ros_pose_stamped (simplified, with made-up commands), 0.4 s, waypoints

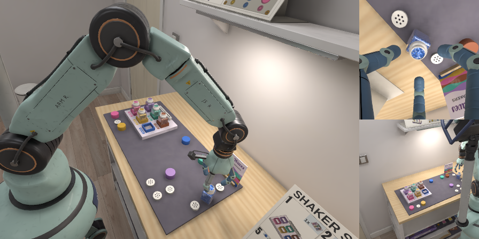R 458 -236 120, 0 0 -100, 92 38 0, 62, tips 0 -38 146, 34 19 147, -34 20 147. Base. Camera 89 -485 685, 49 64 -60, 84 -54 10
pose: {position: {x: 0.4583, y: -0.2360, z: 0.1195}, orientation: {x: -0.556, y: -0.831, z: -0.002, w: 0.000}}
gripper: {position: 0.0616}
thumb: {thumb_x: 0.0000, thumb_y: -0.0383, thumb_z: 0.1463}
index: {index_x: 0.0338, index_y: 0.0191, index_z: 0.1468}
middle: {middle_x: -0.0339, middle_y: 0.0197, middle_z: 0.1468}
base: {forward: 0.0000, left: 0.0000, turn_left: 0.000}

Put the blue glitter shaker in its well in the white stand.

pose: {position: {x: 0.4603, y: -0.2427, z: 0.1194}, orientation: {x: -0.556, y: -0.831, z: 0.000, w: -0.003}}
gripper: {position: 0.0618}
thumb: {thumb_x: 0.0000, thumb_y: -0.0383, thumb_z: 0.1462}
index: {index_x: 0.0336, index_y: 0.0191, index_z: 0.1469}
middle: {middle_x: -0.0342, middle_y: 0.0193, middle_z: 0.1467}
base: {forward: 0.0006, left: 0.0005, turn_left: -0.001}
